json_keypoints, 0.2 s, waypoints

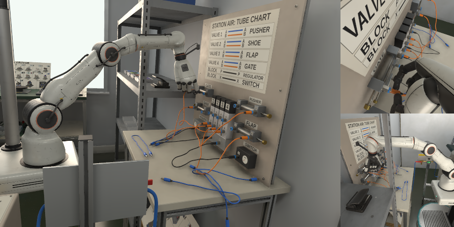R 807 138 1113, 40 39 -83, -14 -87 -48, 0, tips 23 55 153, 35 80 157, 9 64 90, -14 61 79, -31 59 72. Base. Camera 74 -988 1311, 46 85 -24, 88 -46 8
{"arm": {"points": [758.8, 90.6, 1211.9, 808.4, 146.6, 1117.6, 805.6, 129.3, 1108.0], "thumb": [22.6, 54.8, 153.3], "index": [34.8, 79.9, 156.9], "middle": [9.3, 64.0, 89.5], "ring": [-14.1, 60.7, 79.3], "little": [-31.2, 59.4, 72.2]}, "base": [0.0, 0.0, 0.000]}

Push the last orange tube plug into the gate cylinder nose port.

{"arm": {"points": [764.2, 93.4, 1214.1, 814.0, 149.9, 1120.1, 811.7, 132.0, 1110.4], "thumb": [26.8, 70.3, 145.1], "index": [29.4, 62.8, 146.9], "middle": [9.3, 63.8, 89.8], "ring": [-14.3, 61.1, 78.8], "little": [-30.8, 59.3, 72.0]}}
